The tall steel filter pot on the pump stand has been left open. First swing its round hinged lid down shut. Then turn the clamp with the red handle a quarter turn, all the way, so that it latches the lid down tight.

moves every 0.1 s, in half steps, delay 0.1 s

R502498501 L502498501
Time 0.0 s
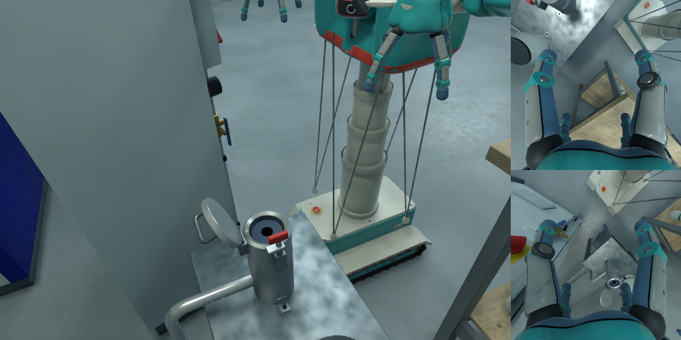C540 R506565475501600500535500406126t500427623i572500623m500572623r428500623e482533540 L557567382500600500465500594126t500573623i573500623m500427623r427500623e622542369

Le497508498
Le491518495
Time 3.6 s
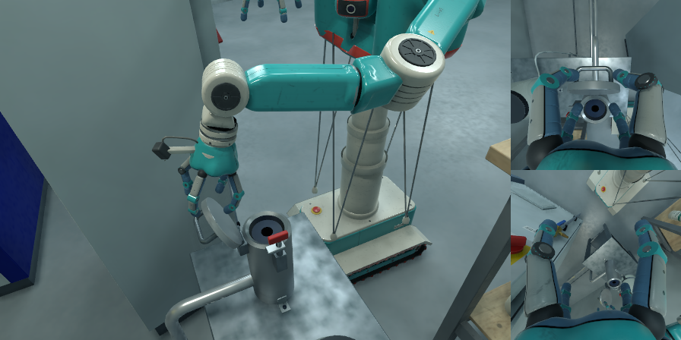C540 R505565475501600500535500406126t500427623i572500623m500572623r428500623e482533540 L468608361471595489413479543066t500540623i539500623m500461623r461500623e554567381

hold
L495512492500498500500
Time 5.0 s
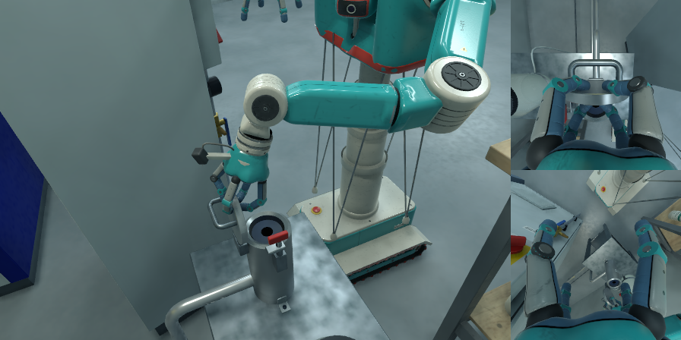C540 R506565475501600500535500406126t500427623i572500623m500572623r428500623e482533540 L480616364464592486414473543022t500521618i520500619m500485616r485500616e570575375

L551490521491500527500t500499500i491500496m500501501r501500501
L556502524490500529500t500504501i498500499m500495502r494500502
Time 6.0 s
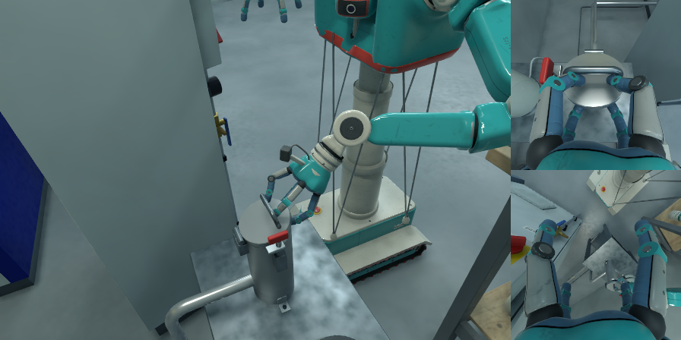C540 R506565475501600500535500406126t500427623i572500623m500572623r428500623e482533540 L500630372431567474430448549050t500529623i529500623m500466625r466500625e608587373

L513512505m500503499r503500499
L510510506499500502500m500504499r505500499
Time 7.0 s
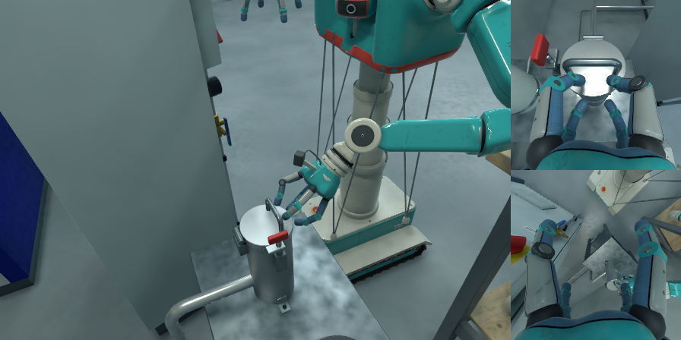C540 R505565475501600500535500406126t500427623i572500623m500572623r428500623e482533540 L505636374428564473433446550044t500529623i529500623m500472623r472500623e614591376

L504484500502500492500t500496499i494500498m500506498r506500498
L504470498505500484500t500485494i478500491m500523491r522500491
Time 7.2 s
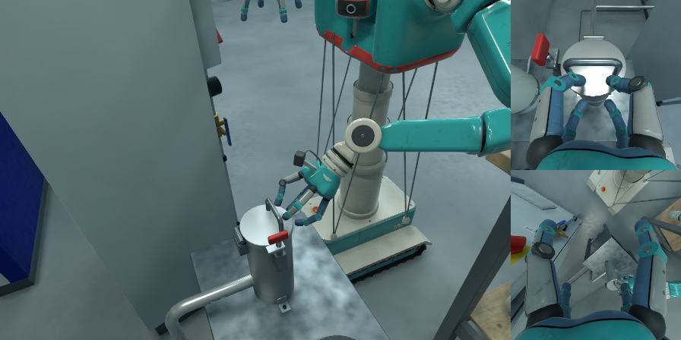C540 R506565475501600500535500406126t500427623i572500623m500572623r428500623e482533540 L505636374429565473432446550041t500527623i527500623m500473623r473500623e614591376

L503456488510500476500t500496498i494500498m500506498r506500498
L503446479512498468500t500488495i483500493m500516493r517500493
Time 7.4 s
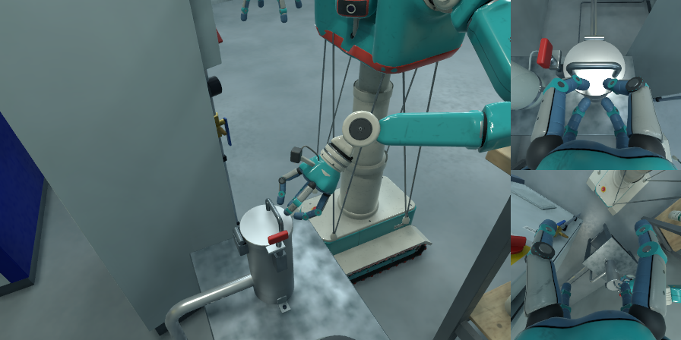C540 R506565475501600500535500406126t500427623i572500623m500572623r428500623e482533540 L505632373434571475428450548022t500519620i517500619m500484619r484500619e612587373

L499446469512498463500t500507504i510500505m500489505r490500505
L496450463514500464500t500507504
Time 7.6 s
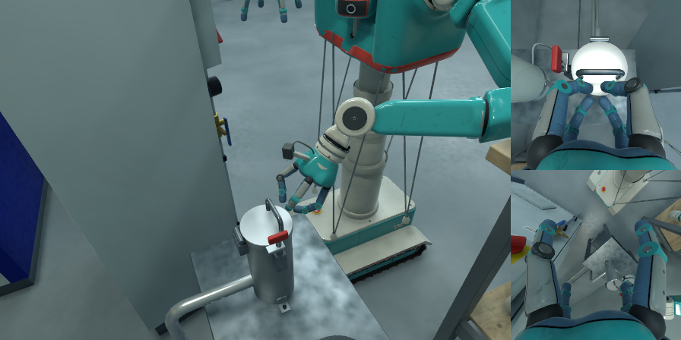C540 R506565475501600500535500406126t500427623i572500623m500572623r428500623e482533540 L506628371441577477423455546019t500518619i514500618m500486618r486500618e608580370

L492456455514500464500r487500505
L489464452514500464500
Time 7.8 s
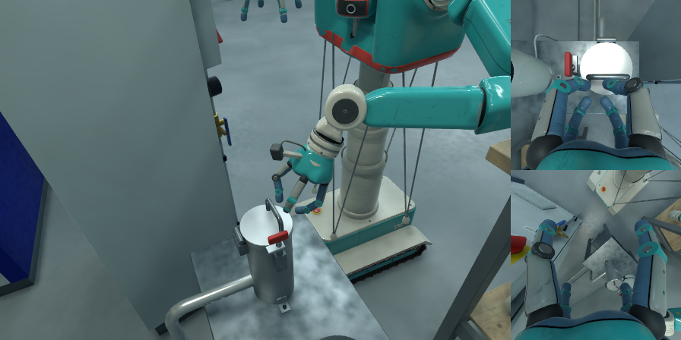C540 R505565475501600500535500406126t500427623i572500623m500572623r428500623e482533540 L505622366455588482417466544031t500523623i521500622m500479622r479500622e603574368

L482472448514500464500
L478484447513500466500
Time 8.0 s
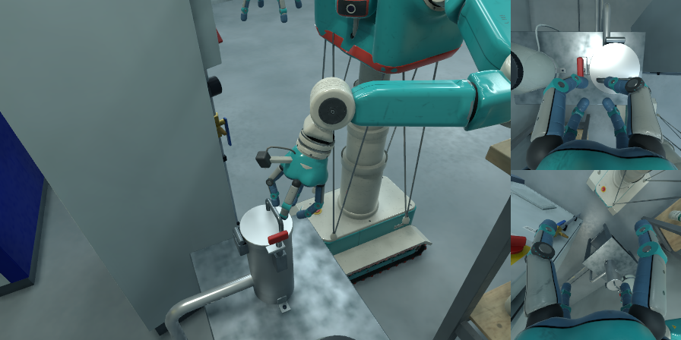C540 R506565475501600500535500406126t500427623i572500623m500572623r428500623e482533540 L504619361468594488413476542036t500525623i524500623m500476623r476500623e596571367

L474500457512500468500
L475516471509500473500
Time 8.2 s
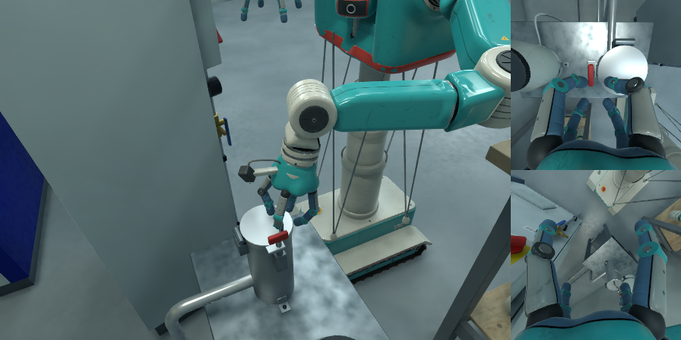C540 R505565475501600500535500406126t500427623i572500623m500572623r428500623e482533540 L501618355480598493410485541037t500525623i524500623m500475623r475500623e586570368

L485526486505500484500
L496534495
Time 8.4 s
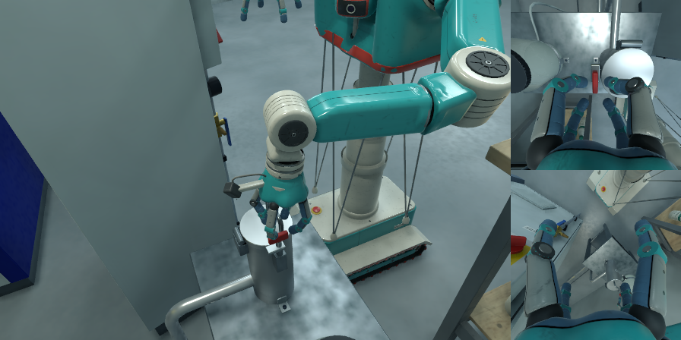C540 R505565475501600500535500406126t500427623i572500623m500572623r428500623e482533540 L499621353489599497409491541037t500525623i524500623m500475623r475500623e577570371

L504534498
L503528499t500495500i496500500m500504500r504500500
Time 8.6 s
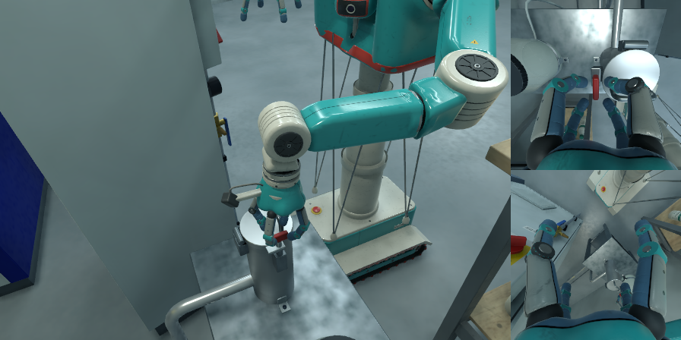C540 R505565475501600500535500406126t500427623i572500623m500572623r428500623e482533540 L498624353490599497409492541037t500525623i524500623m500475623r475500623e574571372

L502514501t500494500i495500500m500505500
L502504501t500494500i495500500m500505500r504500500
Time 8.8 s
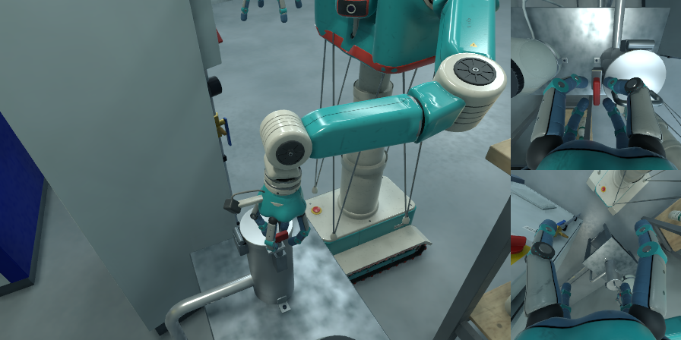C540 R506565475501600500535500406126t500427623i572500623m500572623r428500623e482533540 L499627353490599497409492541035t500524623i524500623m500476623r476500623e574573372

Lt500494500i495500500m500505500r505500500
Lt500494500i495500500m500505500
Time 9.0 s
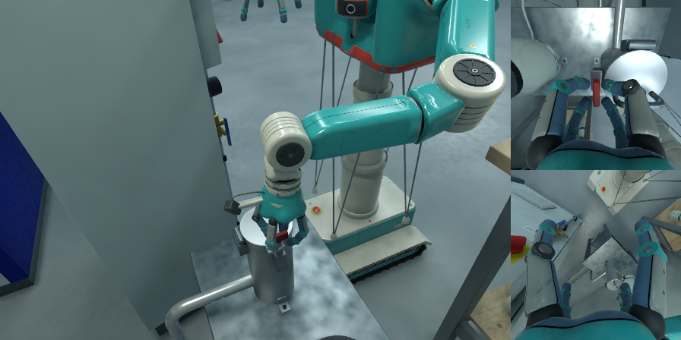C540 R505565475501600500535500406126t500427623i572500623m500572623r428500623e482533540 L499628353490599496409492541026t500519623i520500623m500480623r479500623e575573372

Lt500494500i495500500m500505500r505500500
Lt500499500i495500500m500505500r505500500
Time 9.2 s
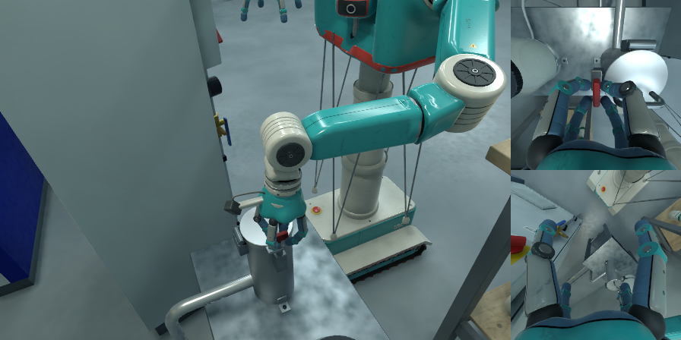C540 R505565475501600500535500406126t500427623i572500623m500572623r428500623e482533540 L499628353490599496409492541020t500516624i517500623m500482623r482500623e575573372

Li494500500m500505500r505500500
L503496499498504499500t500501499i494500500m500506500r505500500
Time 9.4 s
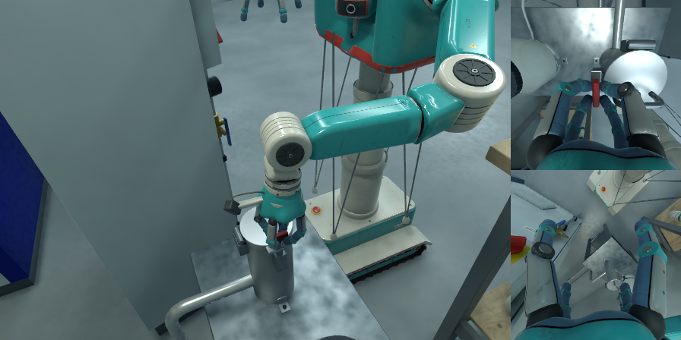C540 R505565475501600500535500406126t500427623i572500623m500572623r428500623e482533540 L499628353490599496409492541018t500515624i516500624m500484623r484500623e575573372

L502496501497524498500t500491496i491500495m500509495r509500495
L502496501495550497500t500478487i474500481m500526482r527500482
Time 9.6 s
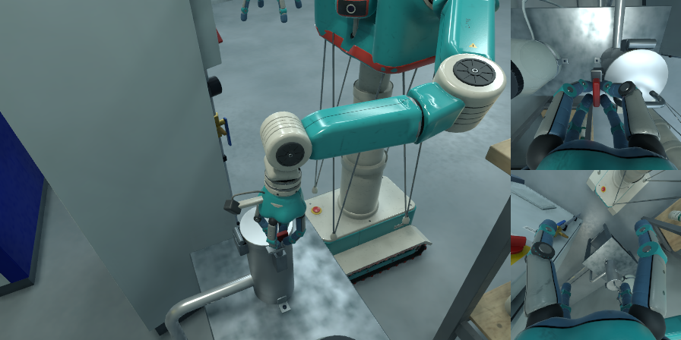C540 R506565475501600500535500406126t500427623i572500623m500572623r428500623e482533540 L499628353490599496411493545016t500516624i514500624m500487624r485500624e574573372

L502496501493578496500t500469477i461500462m500537464r539500463
L503494499490598497500t500470475i458500455m500538460r542500457
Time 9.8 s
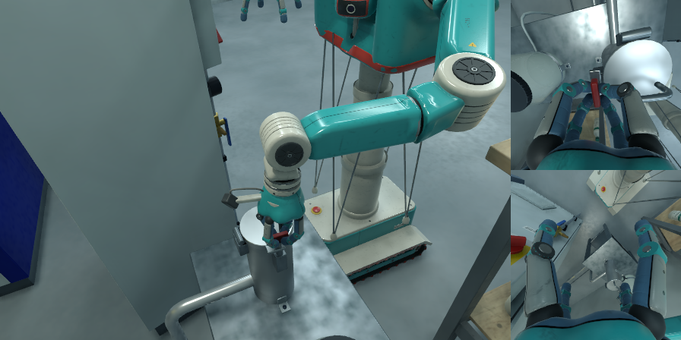C540 R505565475501600500535500406126t500427623i572500623m500572623r428500623e482533540 L499629353491599496423495564009t500511622i513500623m500489622r486500623e574573372

L502494501490604497500t500471476m500538461r541500459
L502492501491606495500i459500457r540500460
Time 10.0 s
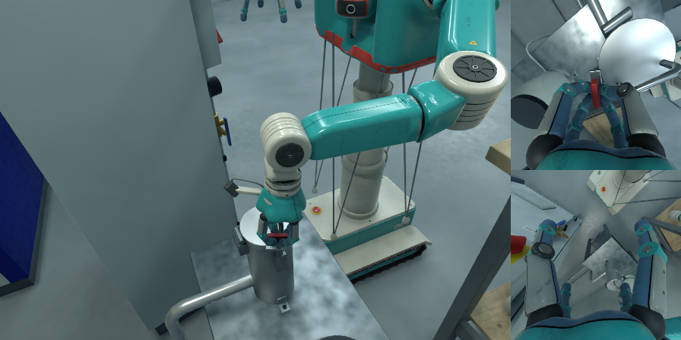C540 R505565475501600500535500406126t500427623i572500623m500572623r428500623e482533540 L499629352490599496453499588008t500510621i513500623m500490622r487500622e575572372

L502492501491604495500t500472477r539500461
L502492501489602496500e498498499
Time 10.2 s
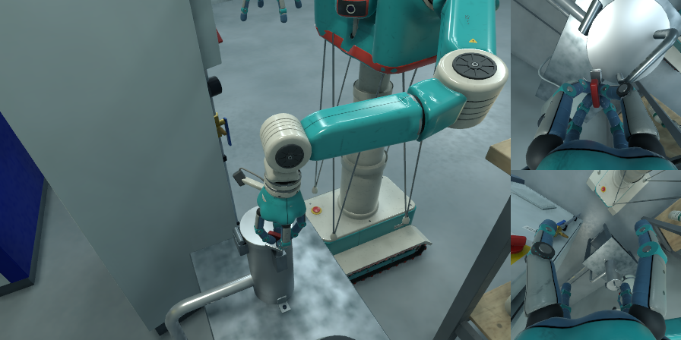C540 R505565475501600500535500406126t500427623i572500623m500572623r428500623e482533540 L499629352490599497490502600008t500510621i513500623m500489622r487500622e574571372

L502492504490588497500
L502492504492572498500
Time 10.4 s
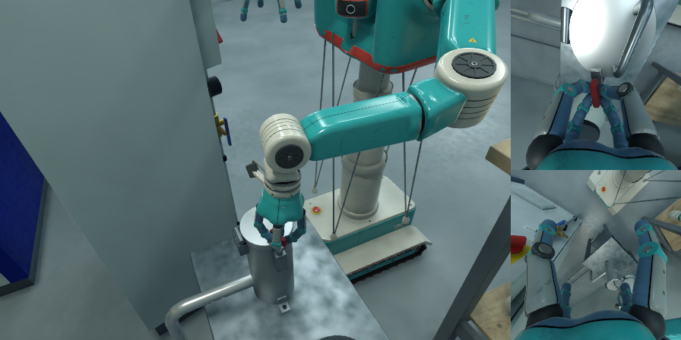C540 R505565475501600500535500406126t500427623i572500623m500572623r428500623e482533540 L498629352490599497526506596007t500510621i513500623m500489622r487500622e574570372

L502492504494552499500t500473479
L504492505497532498500t500479485i465500471m500532473r533500473
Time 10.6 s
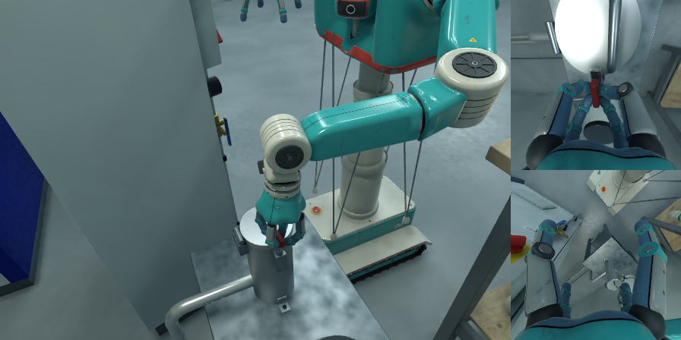C540 R505565475501600500535500406126t500427623i572500623m500572623r428500623e482533540 L498629352490599497548508587007t500510621i513500622m500489622r487500622e574570371

Lt500492496i486500493m500513493r513500493
L504492505497504501500t500501500i499500500m500499500r500500499
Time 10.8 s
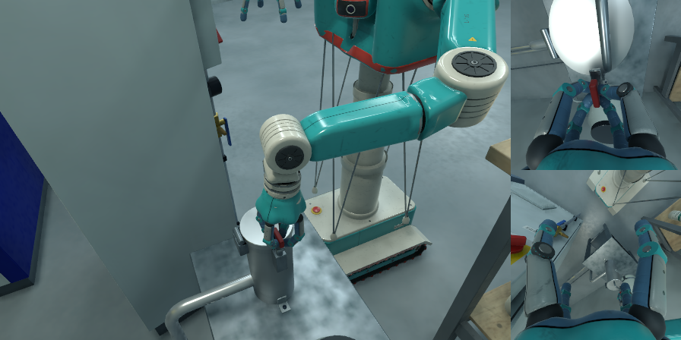C540 R505565475501600500535500406126t500427623i572500623m500572623r428500623e482533540 L498629352490599497555508583007t500510621i513500623m500489622r486500622e574570371

L504492505497502501500t500502500i501500500m500498500r499500500
Lt500503499i502500499m500497499r498500499
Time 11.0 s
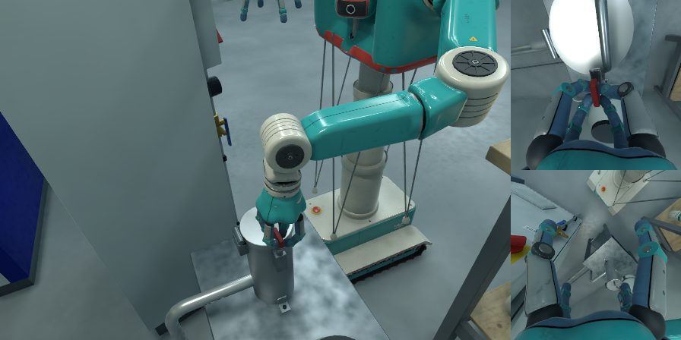C540 R505565475501600500535500406126t500427623i572500623m500572623r428500623e482533540 L498628352490599497555508583010t500511622i514500624m500488623r485500623e574570371

Lt500503499i502500498m500497499r498500499
Lt500511501i508500499m500489500r491500500
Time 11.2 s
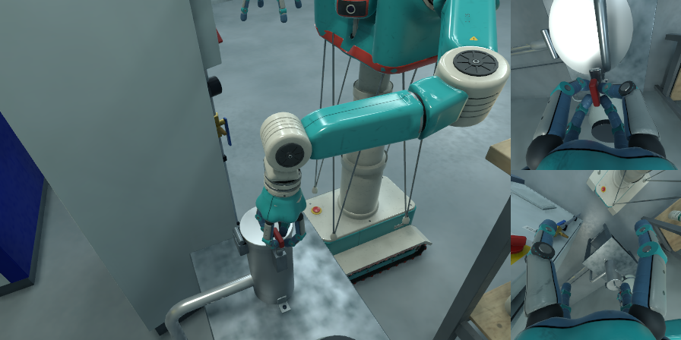C540 R505565475501600500535500406126t500427623i572500623m500572623r428500623e482533540 L498628352490599496555509583015t500513621i518500624m500486622r483500623e575570371

Lt500510502i509500499m500488501r490500500
Li509500499m500492501
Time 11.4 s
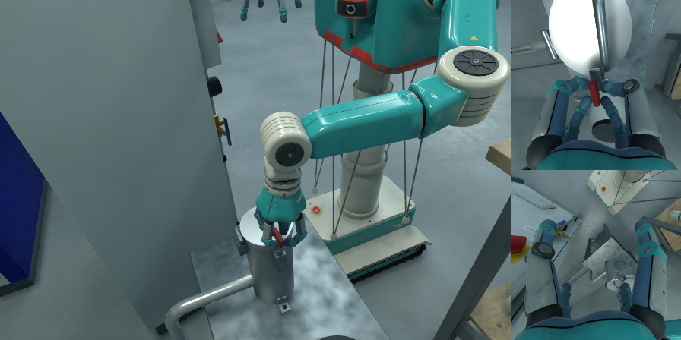C540 R505565475501600500535500406126t500427623i572500623m500572623r428500623e482533540 L499628353490599496556509583025t500519622i521500623m500481622r479500623e575570371

L503496499t500503501i505500499r498500500
L503482499i501500500
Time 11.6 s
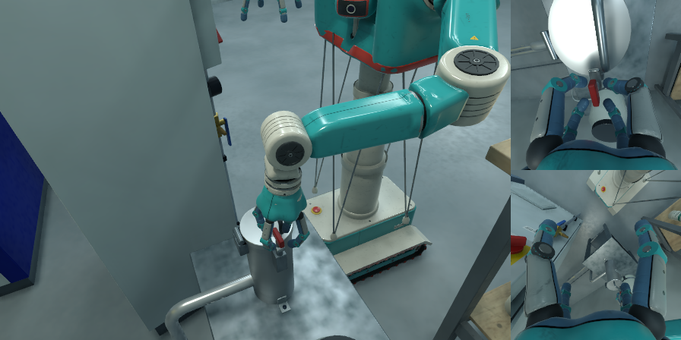C540 R506565475501600500535500406126t500427623i572500623m500572623r428500623e482533540 L499628353490599496556509583034t500523622i525500623m500476623r475500623e575570371

L502460501t500506500i503500500m500495500r496500500
L504440505t500514500i511500501m500486500r487500500
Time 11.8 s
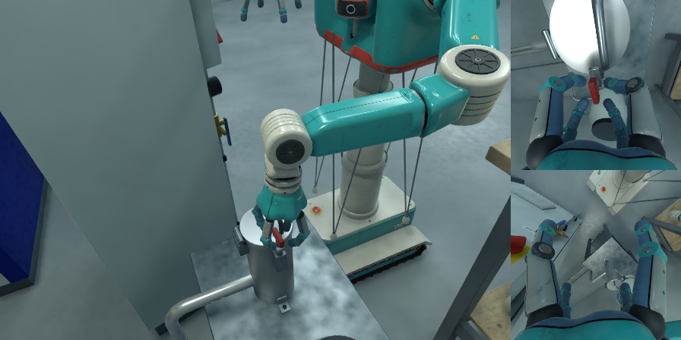C540 R505565475501600500535500406126t500427623i572500623m500572623r428500623e482533540 L499626352490599496556509583035t500524623i527500622m500475623r475500623e575569371

L508428510t500522500i519500500m500479500r479500500
L520418517t500526500i525500500m500474500r474500500
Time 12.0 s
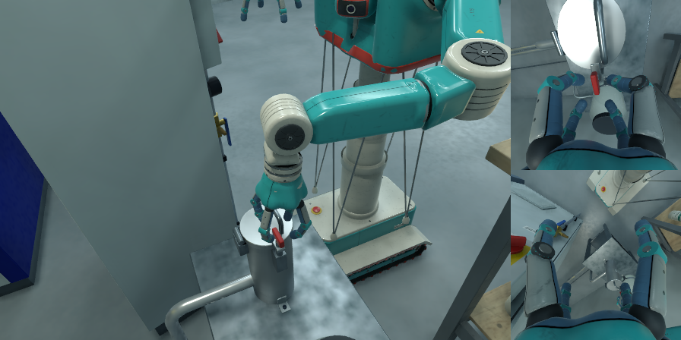C540 R505565475501600500535500406126t500427623i572500623m500572623r428500623e482533540 L499619353490599496556509583052t500533623i533500623m500468623r468500623e576566370

L532418528t500527500i528500500m500472500r472500500
L545424538t500527500i529500500m500471500r472500500
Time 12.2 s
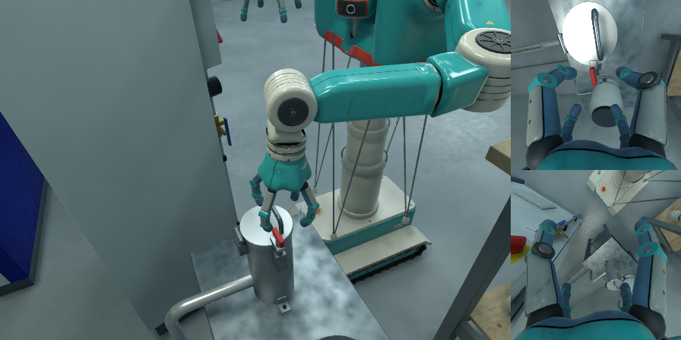C540 R505565475501600500535500406126t500427623i572500623m500572623r428500623e482533540 L502610355490599496556509583084t500550623i547500623m500453624r452500623e578562369

L549434543t500517500m500479499r480500499
L545452538t500509500i511500499r489500499
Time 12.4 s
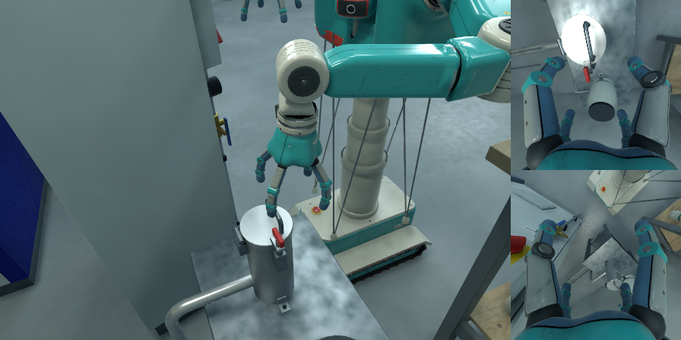C540 R505565475501600500535500406126t500427623i572500623m500572623r428500623e482533540 L506604359490599496556509582111t500563624i561500624m500439624r439500624e583558367

L534468529t500503500
L518482517i501500500
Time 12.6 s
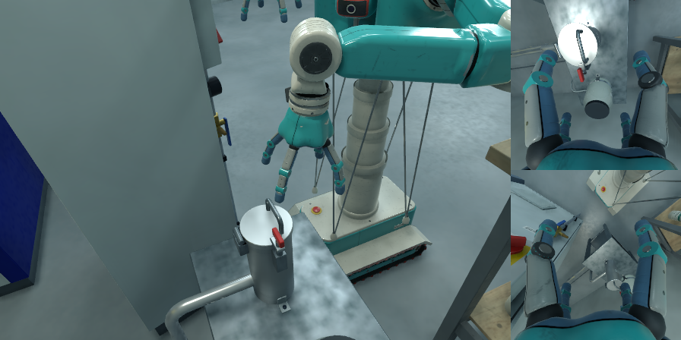C540 R506565475501600500535500406126t500427623i572500623m500572623r428500623e482533540 L511599363490599496556509582126t500571624i572500623m500428623r429500623e588555366

L506492506
hold
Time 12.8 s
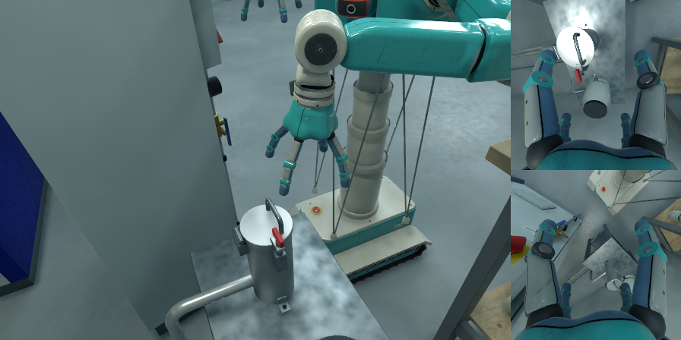C540 R506565475501600500535500406126t500427623i572500623m500572623r428500623e482533540 L513597365490599496556509582126t500573624i573500623m500428623r428500623e590554366

hold
hold
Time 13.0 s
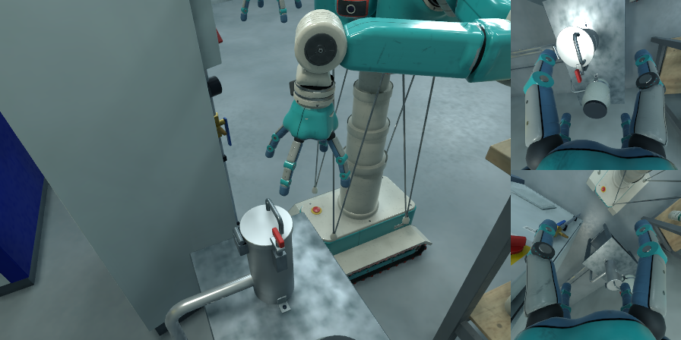C540 R505565475501600500535500406126t500427623i572500623m500572623r428500623e482533540 L513597365490599496556509582126t500573624i573500623m500428623r428500623e590553366

hold
hold
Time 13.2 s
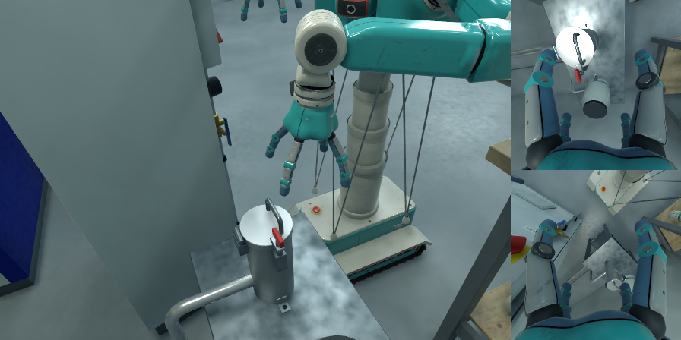C540 R506565475501600500535500406126t500427623i572500623m500572623r428500623e482533540 L513597365490599496556509582126t500573624i573500623m500428623r428500623e590554366

hold
hold
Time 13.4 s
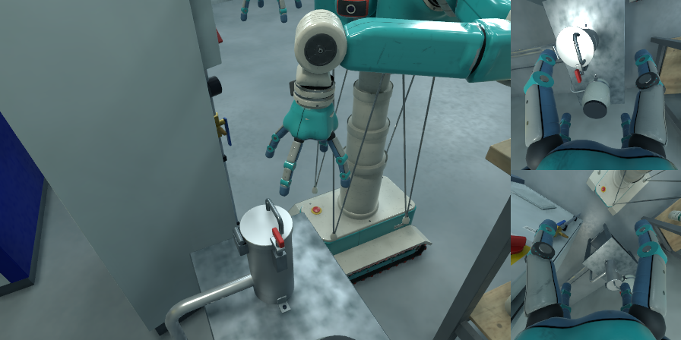C540 R505565475501600500535500406126t500427623i572500623m500572623r428500623e482533540 L513597365490599496556509582126t500573624i573500623m500428623r428500623e590554366

hold
hold
